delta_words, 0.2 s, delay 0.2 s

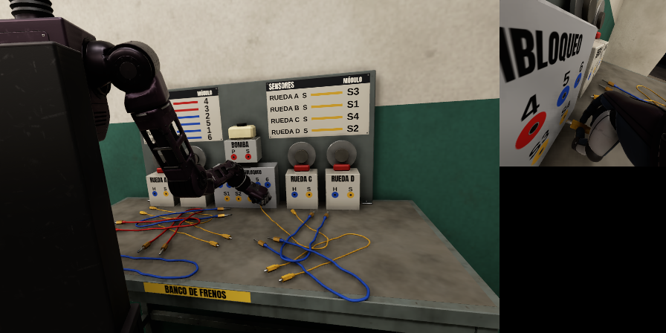R 18 391 1040, 9 91 41, 98 0 -21, 2, tips 14 28 91, 16 48 92, 5 37 56, -8 35 50, -18 34 46. Base. Camera 423, -2 22 97, 100 7 0

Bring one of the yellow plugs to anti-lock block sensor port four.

R right 1 down 1 away 1 tipaway 1 cw 3 close 2t501506497i500494497m500500499r500501498l500501499 B500500500
